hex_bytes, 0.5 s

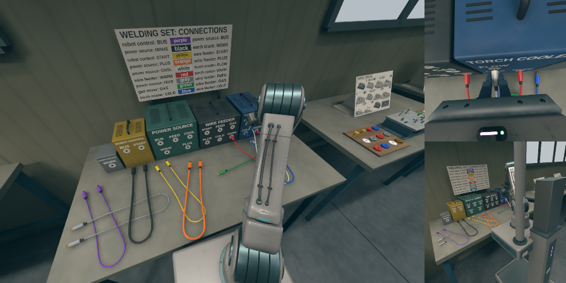R 225 545 745, -18 87 47, 94 1 35, 14. Base. Camera 680, 0 67 74, 100 0 0

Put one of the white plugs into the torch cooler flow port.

86D7F483A800800800FFF7FC8007FC
